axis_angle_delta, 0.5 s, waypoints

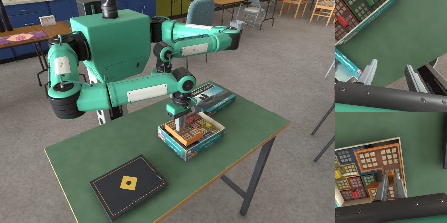R 599 -28 110, -1 0 -100, -2 -100 0, 11. L 382 60 122, 0 0 -100, -72 -69 0, 60. Base. Camera 1099 -500 681, -63 51 -59, 63 78 0

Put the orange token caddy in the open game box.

right position: 0.5 -0.3 -2.1; rotation: 0.42 0.08 -0.90 0.1; gripper: 0.0
left position: 0.0 0.0 0.0
base: 0.0 0.0 0.0
